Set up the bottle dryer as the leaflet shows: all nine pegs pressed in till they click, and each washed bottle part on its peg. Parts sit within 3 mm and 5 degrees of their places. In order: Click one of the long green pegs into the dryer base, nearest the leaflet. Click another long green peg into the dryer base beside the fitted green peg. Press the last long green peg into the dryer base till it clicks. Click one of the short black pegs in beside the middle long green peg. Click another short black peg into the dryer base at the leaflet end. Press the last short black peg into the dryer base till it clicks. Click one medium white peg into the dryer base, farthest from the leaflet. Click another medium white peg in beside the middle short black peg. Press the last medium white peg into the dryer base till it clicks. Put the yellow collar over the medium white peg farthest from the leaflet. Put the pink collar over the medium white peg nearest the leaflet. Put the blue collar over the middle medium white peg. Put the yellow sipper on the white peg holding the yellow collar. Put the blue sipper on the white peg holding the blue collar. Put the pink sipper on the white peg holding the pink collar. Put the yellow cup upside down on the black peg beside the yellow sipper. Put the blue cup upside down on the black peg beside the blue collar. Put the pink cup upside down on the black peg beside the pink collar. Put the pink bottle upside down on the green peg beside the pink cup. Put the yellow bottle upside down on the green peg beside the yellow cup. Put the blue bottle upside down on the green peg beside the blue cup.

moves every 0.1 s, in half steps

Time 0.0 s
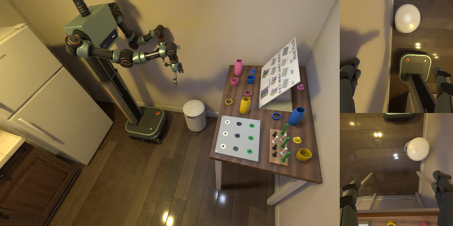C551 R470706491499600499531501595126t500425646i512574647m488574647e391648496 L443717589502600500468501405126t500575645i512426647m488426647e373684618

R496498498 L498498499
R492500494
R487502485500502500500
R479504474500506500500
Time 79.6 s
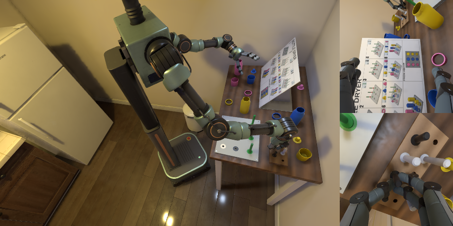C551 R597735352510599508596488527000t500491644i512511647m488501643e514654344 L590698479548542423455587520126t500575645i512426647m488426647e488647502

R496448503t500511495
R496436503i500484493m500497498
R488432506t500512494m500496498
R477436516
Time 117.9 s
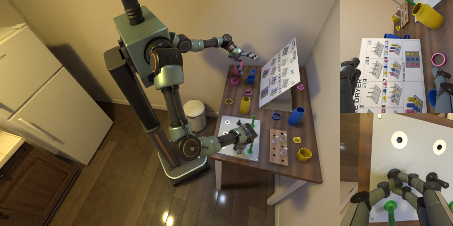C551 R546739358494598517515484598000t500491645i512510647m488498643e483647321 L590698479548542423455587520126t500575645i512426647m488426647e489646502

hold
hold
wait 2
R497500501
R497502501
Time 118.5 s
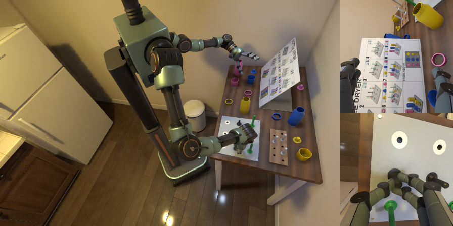C551 R546739358494598517515484598000t500491645i512510647m488498643e483647321 L590698479548542423455587520126t500575645i512426647m488426647e489647502

R499504502
R499506502
R497506501
R496508500
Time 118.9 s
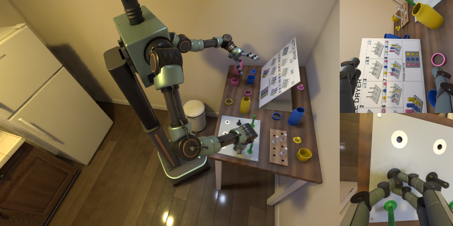C551 R546739358494598517514484598000t500491645i512510647m488498643e483647321 L590698479548542423455587520126t500575645i512426647m488426647e489646502

R496510500
R498510499
R498512499
R497512501
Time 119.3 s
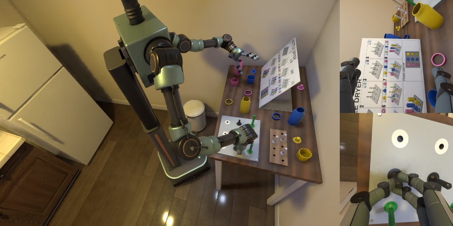C551 R546740358494598517515484598000t500492645i512510647m488498643e483648322 L590698479548542423455587520126t500575645i512426647m488426647e489646502

R497510501
R497510501
R498512499
R498514499
R498514499
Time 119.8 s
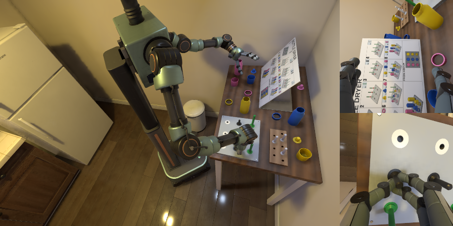C551 R546741358494598517514484598000t500492644i512510646m488498643e483648323 L590697479548542423455587520126t500575645i512426647m488426647e489646502

Rt500518490i500481492
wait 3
R497508501
R497504501
R497502501
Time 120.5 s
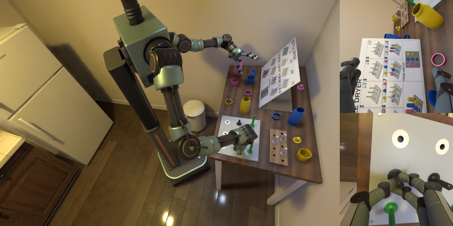C551 R546741358494598517515484598000t500493644i512511647m488498643e483648322 L590698479548542423455587520126t500575645i512426647m488426647e489646502

R497500501
R497496501
R497494501
R497492501
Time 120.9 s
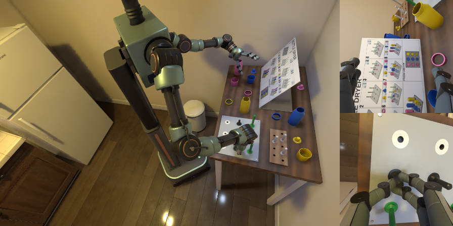C551 R546740357494598517515484598000t500492644i512512647m488498643e483648322 L590698479548543423455587520126t500575645i512426647m488426647e489647502

R499490502
R499490502
hold
hold
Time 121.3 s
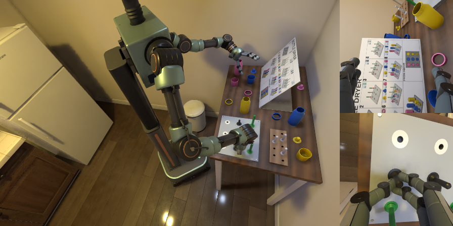C551 R546740357494598517515484598000t500492644i512511648m488498643e483647321 L590698478548543423455587520126t500575645i512426647m488426647e489647502

hold
hold
R497498501
hold
hold
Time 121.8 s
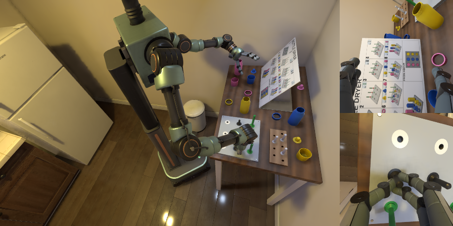C551 R546740358494598517515484598000t500492644i512511648m488498643e483647322 L590698479548542423455587520126t500575645i512426647m488426647e489647502

R497496501
R497498501
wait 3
Rt500513493i500485494m500495497
Rt500504498i500496498m500499499
Rt500499500i500501500m500501500
Rt500498500i500502500m500502500
Rt500497500i500503500m500503500
Rt500496500i500504500m500506501
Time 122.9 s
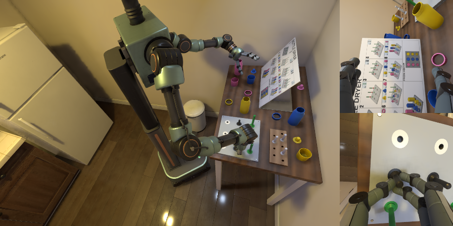C551 R546740358494598517515484598000t500489644i512514648m488500643e483647322 L590698479548542423455587520126t500575645i512426647m488426647e489647502

Rt500487501i500510499m500518503
Rt500490501i500507499m500518503
Ri500504499m500514502
Rm500508501
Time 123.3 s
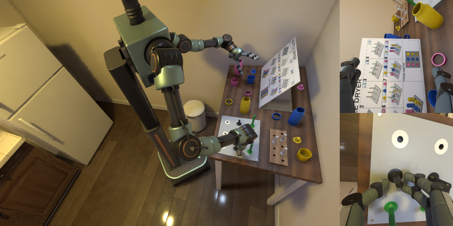C551 R546740358494598517515484598022t500479645i512521647m488515646e483647322 L590698479548542423455587520126t500575645i512426647m488426647e489647502

Rt500499500
hold
hold
R499484502
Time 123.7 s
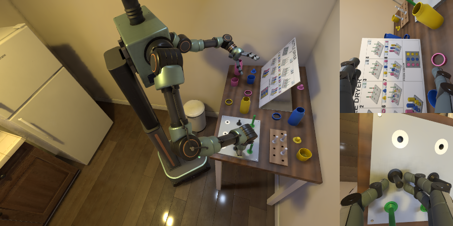C551 R546740358494598517515484598026t500478645i512521647m488521646e483647322 L590698479548542423455587520126t500575645i512426647m488426647e489647502

R499470502
R498458499
R499448497
R500436500
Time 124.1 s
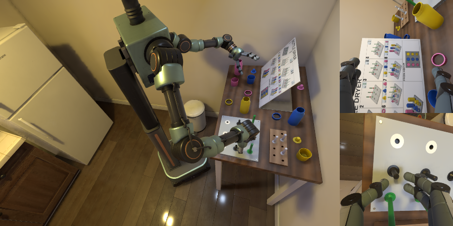C551 R547730357494598517515484598026t500478645i512521647m488521646e485640315 L590698479548542423455587520126t500575645i512426647m488426647e489647502

R503428504
R515428514
R529436523
R544446524
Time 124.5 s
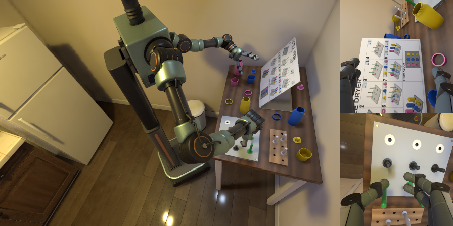C551 R552716361494598517515484598026t500478645i512521647m488521646e493628309 L590698479548542423455587520126t500575645i512426647m488426647e489647502

R554458522
R564474515498500499500
R568490511
R570496512498500499500
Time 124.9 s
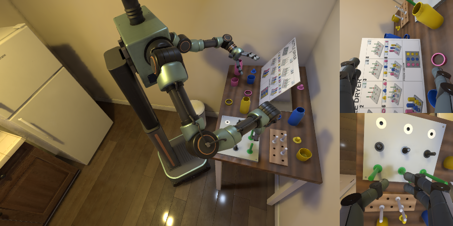C551 R567712363494598516515485598026t500478645i512521647m488521646e498639317 L590698479548543423455587520126t500575645i512426647m488426647e489647502

R570498512496500498500
R572498512
R570498512496500498500
R573500506
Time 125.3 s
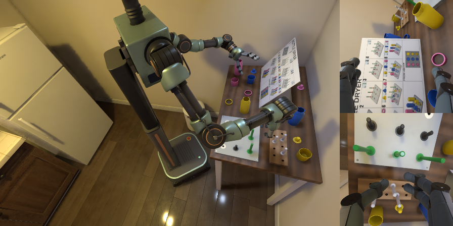C551 R583712366494599515515486598026t500478645i512521647m488521646e508649332 L590698479548543423455587520126t500575645i512426647m488426647e489647502

R572506499
R568514488
R564520482
R547526485
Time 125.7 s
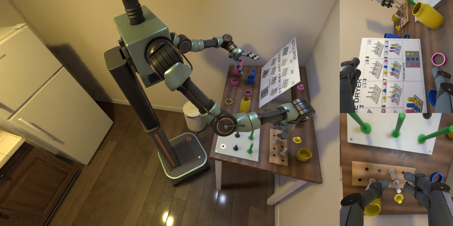C551 R598716363494599515515486598026t500478645i512521647m488521646e521650345 L590698479548543423455587520126t500575645i512426647m488426647e488647502

R531528491
R513528495
R501522498
R496514500
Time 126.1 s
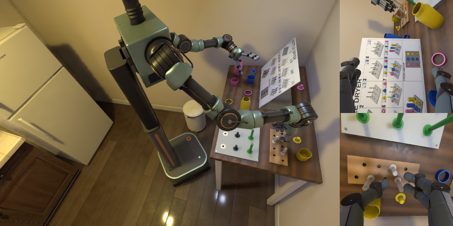C551 R601722362494599514515487598026t500478645i512521647m488521646e526649351 L590698479548542423455587520126t500575645i512426647m488426647e488647502

hold
hold
hold
R497502501i500499500
R496510500499500497500t500501500
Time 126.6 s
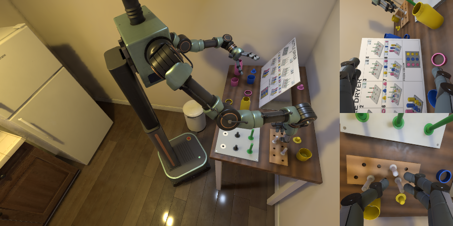C551 R601723362495599514515487598026t500478645i512521647m488521646e526649351 L590698479548542423455587520126t500575645i512426647m488426647e488647502

R495516502t500504499i500497499m500497499
R495522502t500501500i500499500m500501500
R496528503m500499500
R497534501
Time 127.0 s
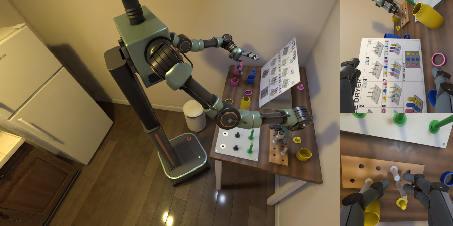C551 R601729362496599514514487598023t500479645i512520646m488520646e526650353 L590698479548542423455587520126t500575645i512426647m488426647e488647502

R499530502
R497526501
R495518502
R495512502
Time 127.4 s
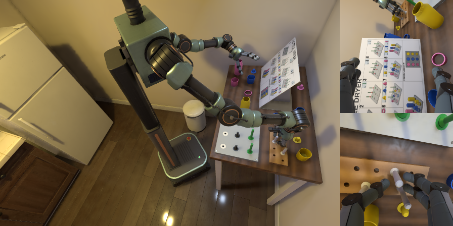C551 R601735362496599514514487598023t500479645i512520647m488519646e528649356 L590698479548542423455587520126t500575645i512426647m488426647e488647502

R496506500
hold
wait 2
R496496503t500502500i500498500m500499500
R496496505t500506498i500495499m500496499
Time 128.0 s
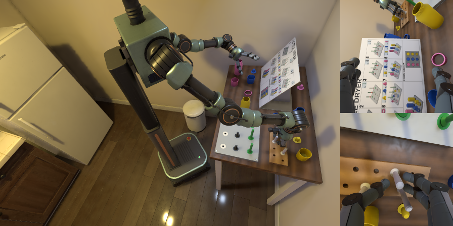C551 R601736362496599514514487598022t500480645i512519647m488519646e529649357 L590698479548542423455587520126t500575645i512426647m488426647e488647502

Rt500505500i500495500m500496500
Rt500504500i500495500
Rt500503501i500496501m500497501
Rt500504500i500495500m500496500
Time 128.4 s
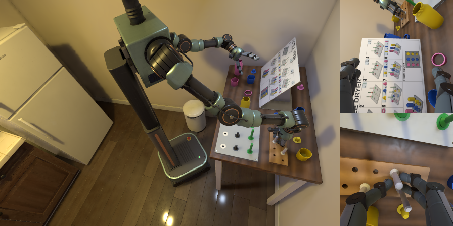C551 R601736363496599514514487598012t500485645i512514647m488515646e529649357 L590698479548542423455587520126t500575645i512426647m488426647e488647502

Rt500504500i500495500m500496500
Rt500504500i500494500m500495500
Rt500499500i500500499m500496500
Ri500500499m500496500
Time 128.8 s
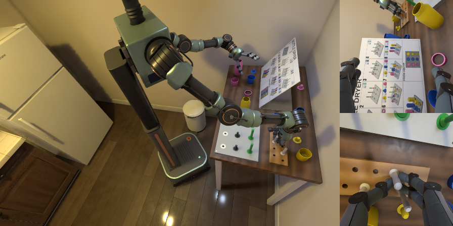C551 R601736363496599514514487598007t500487646i512512647m488510646e529649357 L590698479548542423455587520126t500575645i512426647m488426647e488647502

Rm500495500
hold
Rt500502500i500499500m500499500
Rt500510496i500492497m500494497
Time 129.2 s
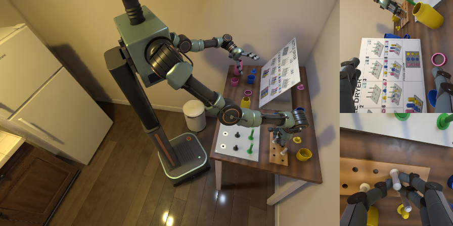C551 R601736363496599514514487598006t500486645i512512647m488506647e529649357 L590698479548542423455587520126t500575645i512426647m488426647e488647502

Rt500517492i500486494m500489494
Rt500519490i500483493m500487493
Rt500516492i500482492
hold
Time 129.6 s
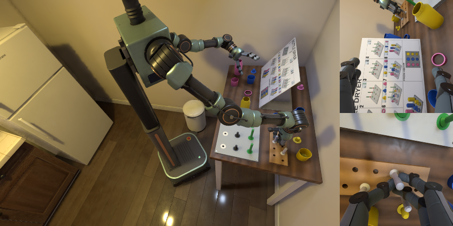C551 R601736363496599514514487598000t500491643i512511647m488499642e529649357 L590698479548542423455587520126t500575645i512426647m488426647e488647502

hold
R497488501i500481491
R497476501
R496462500
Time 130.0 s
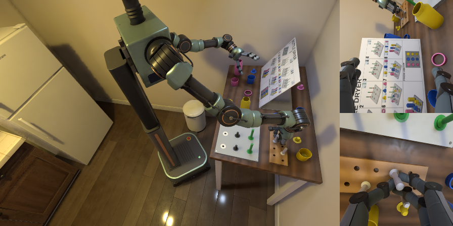C551 R601733363496599514514487598000t500491644i512511646m488499642e528649356 L590698479548542423455587520126t500575645i512426647m488426647e488647502

R494452499
R494442499
R490434497
R471440495
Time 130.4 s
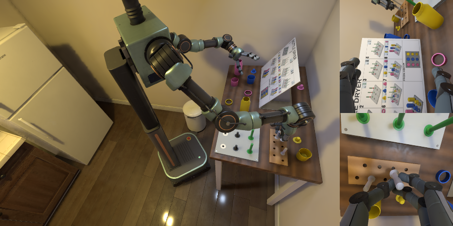C551 R600720362496599513514487598000t500491644i512511646m488499642e524650349 L590698479548542423455587520126t500575645i512426647m488426647e488647502

R453452491
R442462487
R437466487
R435472488
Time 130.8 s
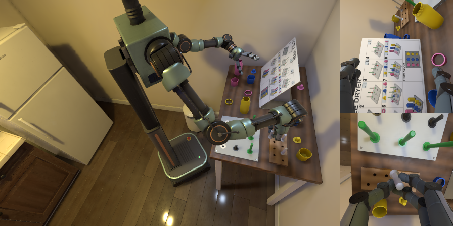C551 R587712359496599513514487598000t500491643i512511646m488499642e513649335 L590698478548542423455587520126t500575645i512426647m488426647e488647502

R434476495
R433484505
R429490513
R429496519
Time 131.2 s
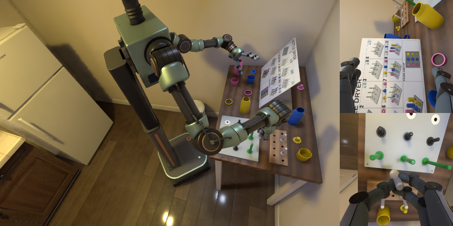C551 R573710361496599513514487598000t500492643i512511646m488499642e503642322 L590698479548542423455587520126t500575645i512426647m488426647e489647502

R429498523
R429500523
R432500521
R430506515
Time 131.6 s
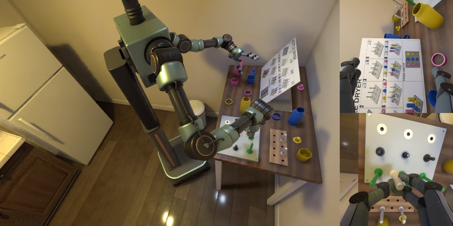C551 R560710365496599513514487598000t500492643i512511646m488499642e496635314 L590698479548542423455587520126t500575645i512426647m488426647e489647502

R430512511t500514493i500480490
R431516504
R429520499
R430524497
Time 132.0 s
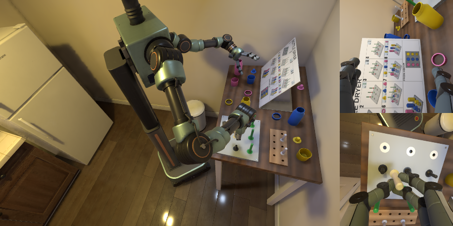C551 R545714366496599513514487598000t500492643i512511646m488499642e492627308 L590698479548542423455587520126t500575645i512426647m488426647e489647502

R432526494
R436528489
R444532486
R461536490
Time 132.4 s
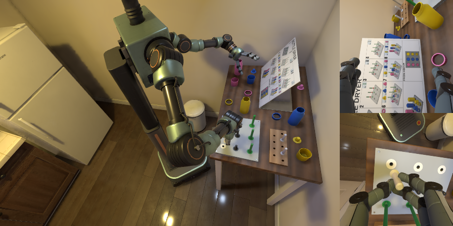C551 R531722364496599514514487598000t500492643i512511646m488499642e486624306 L590698479548542423455587520126t500575645i512426647m488426647e489647502

R475536492
R488530497
R496522500
R498512504
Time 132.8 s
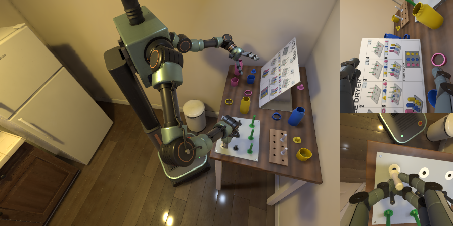C551 R529728363496599514514487598000t500492643i512511646m488499642e478632309 L590698479548542423455587520126t500575645i512426647m488426647e489646502

hold
hold
hold
R497500501
R496504503503500499500
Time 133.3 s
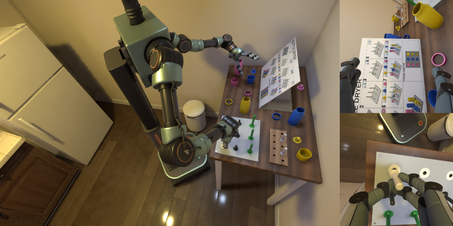C551 R529729363496599514514487598000t500492643i512511646m488499642e477633310 L590698479548542423455587520126t500575645i512426647m488426647e489646502

R496508503504500500500t500513494i500480490
R496508503504500502500
R497510501
R497508501
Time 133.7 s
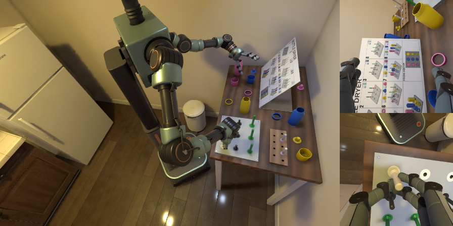C551 R529732363495599516515485598000t500491644i512511646m488498642e476635312 L590698479548542423455587520126t500575645i512426647m488426647e489646502

R497506501
R497504501
R496504500
R496504500
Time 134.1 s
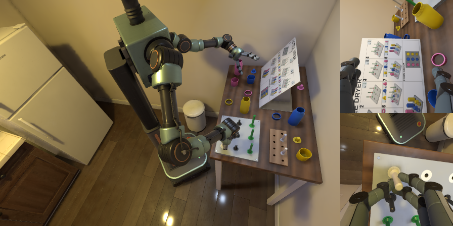C551 R529733363495599516514485598000t500491644i512511646m488498642e475637313 L590698479548542423455587520126t500575645i512426647m488426647e489646502

R497504501
R497504501
R497506501
R497508501
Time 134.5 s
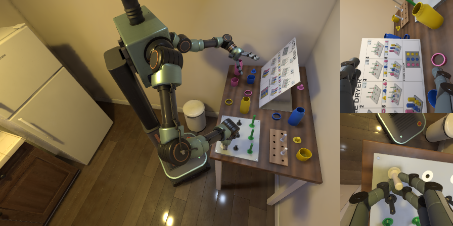C551 R529734363495599516514485598000t500491644i512511646m488498642e474639314 L590698479548542423455587520126t500575645i512426647m488426647e489646502

R497508501
R497506501
R497496501
hold
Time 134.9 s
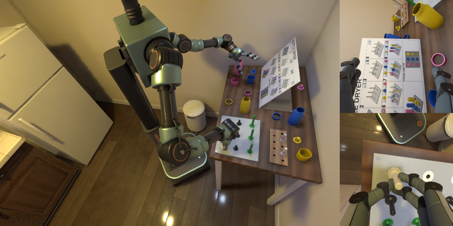C551 R529735363495599516514485598000t500491644i512511646m488498642e473639314 L590698479548542423455587520126t500575645i512426647m488426647e489646502

hold
hold
R497498501
hold
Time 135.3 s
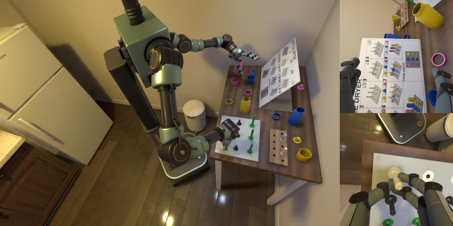C551 R529735363495599516514485598000t500491644i512511646m488498642e473639314 L590698479548542423455587520126t500575645i512426647m488426647e489647502

hold
R497500501
R497502501i500479489
R497504501
R497506501
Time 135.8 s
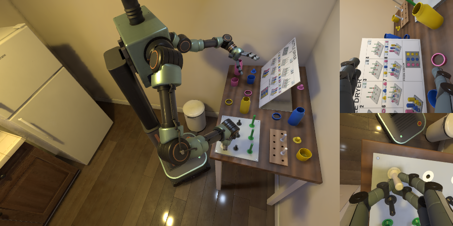C551 R529735364495599516514485598000t500491644i512511646m488498642e473640315 L590698479548542423455587520126t500575645i512426647m488426647e489646502

R497508501
R498510499
R496510498
R496510498
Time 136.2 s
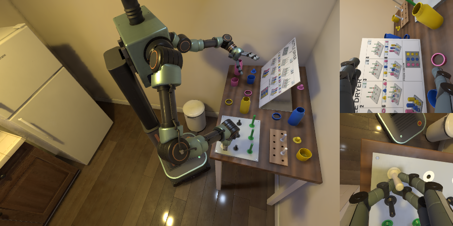C551 R529736364495599516514485598000t500491643i512511646m488498642e473641315 L590698479548542423455587520126t500575645i512426647m488426647e489646502

R496510498
R496510498
R496510500
R496510500
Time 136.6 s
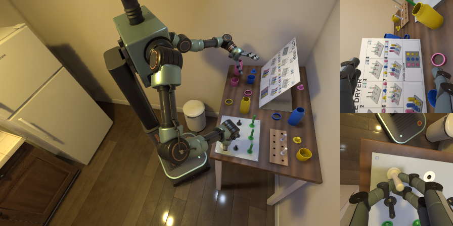C551 R529737364495599516514484598000t500492643i512511645m488498642e472641316 L590698479548542423455587520126t500575645i512426647m488426647e489646502

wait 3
Rt500512495
hold
hold
R496506498
R496504500
R496500500
R496498500
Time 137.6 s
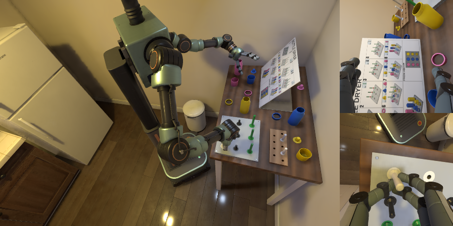C551 R529736364495599516514485598000t500491644i512511645m488498642e473641316 L590698479548542423455587520126t500575645i512426647m488426647e489646502

R496494500
R496492500
hold
hold
